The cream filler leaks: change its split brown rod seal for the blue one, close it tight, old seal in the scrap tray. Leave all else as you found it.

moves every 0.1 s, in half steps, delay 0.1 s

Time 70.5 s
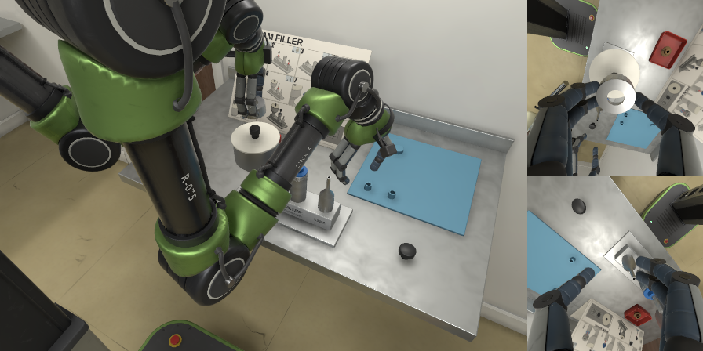C545 R546636387499600501406499466058t500462646i512537646m488536646e474615324 L494614419499600501527500596044t500533645i512471646m488473646e416605385

R620596423499538498500 L623564419500516498500
R614608430499534498500 L593576435500508498500
R605616435500530498500 L562578451500498498500
R586624445500522498500 L532566473499482498500
R565626456500516498500 L512552486499470498500
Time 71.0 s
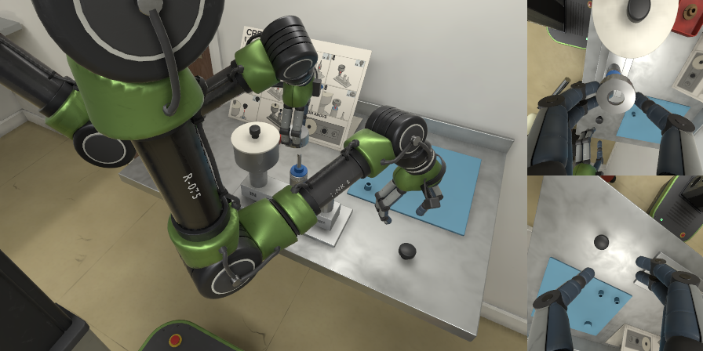C545 R569655373498600500401498489058t500462646i512537646m488537646e479615327 L514626406499600501533500594044t500533645i512471646m488473646e427599381

R538610470499510498500 L501538494500462498500
R520586484 L499530498500458498500
R506554493 L499526498500456498500
L496526499500456500500
L496526499500456500500
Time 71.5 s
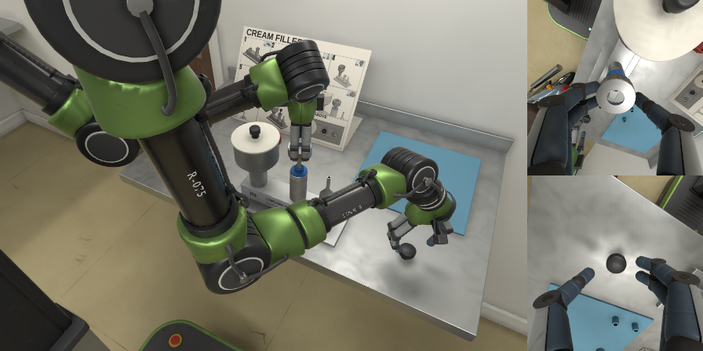C545 R576673369499600500400499494058t500462646i512537646m488537646e482614328 L516634405500600500509500600044t500533645i512471646m488473646e429598380

L496526499500456500500
R498500500 L498526500500456500500
L498528500500458500500
L498532500500468500500
L499534498500480500500
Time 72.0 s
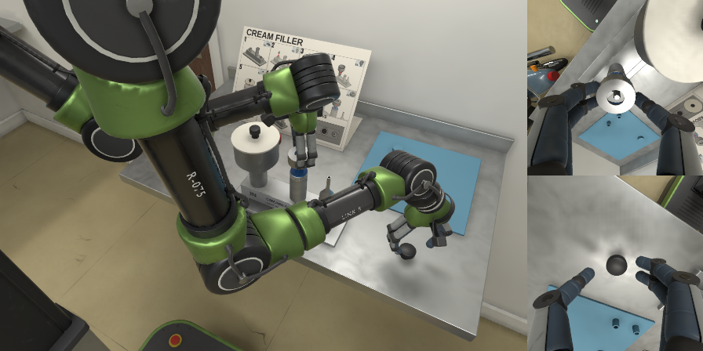C545 R576674369499600500400499494058t500462646i512537646m488537646e482614328 L516639405500600500480500598044t500533645i512471646m488473646e433595380

L497528497
hold
hold
hold
hold
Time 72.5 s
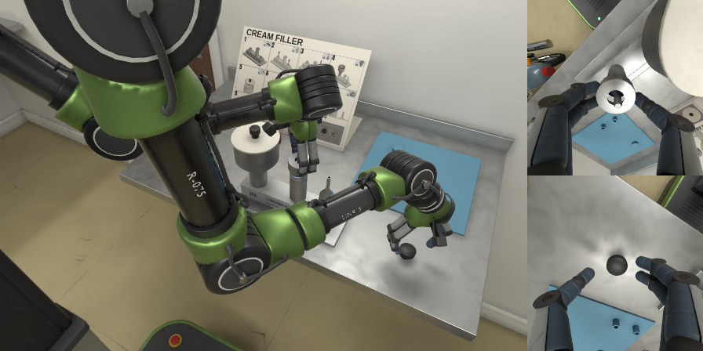C545 R576674369499600500400499494058t500462646i512537646m488537646e482614328 L516644405500600500474500597044t500533645i512471646m488473646e434594380

L498498500
hold
hold
R496498501
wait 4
L498500500
L498502500
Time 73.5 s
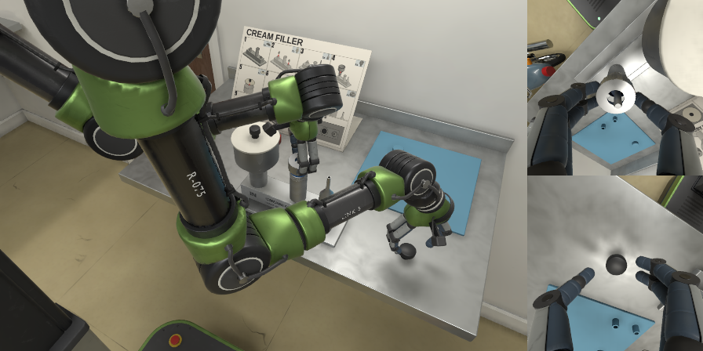C545 R576674369499600500400499494058t500462646i512537646m488537646e482614328 L516644405500600500474500597044t500533645i512471646m488473646e434594380

L498506500
L498508500
L498510501
L498512501
L498512501
